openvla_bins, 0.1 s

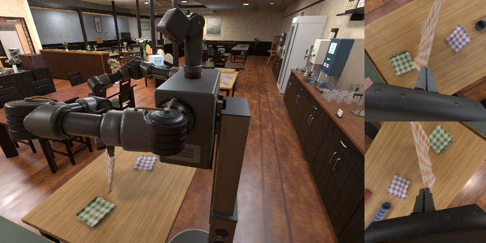R -454 67 1073, 14 97 20, -88 22 -43, 2. L -349 159 894, -13 74 66, 88 -22 42, 2. Base. Camera 841, 0 -89 -45

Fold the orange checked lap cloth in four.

127 129 129 128 128 128 12 126 128 129 128 128 128 0 112 128 127
